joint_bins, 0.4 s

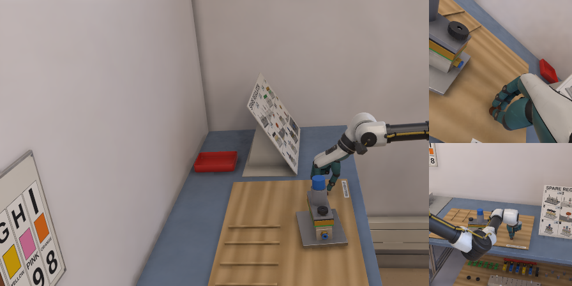R joints 8 50 78 50 -48 0, 475 -572 38, 7 -1 -100, 99 -16 7, 2, tips 15 38 124, 23 54 125, 6 56 125, -10 40 62, -21 40 55. Torso joints 355. Base. Camera 737 746 776, 4 -92 -39, -99 0 -12

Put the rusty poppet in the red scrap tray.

129 140 141 130 116 141 0 128 128 128 128 128 128 128 128 128 128 128 127 127 128 126 128 128 128 128
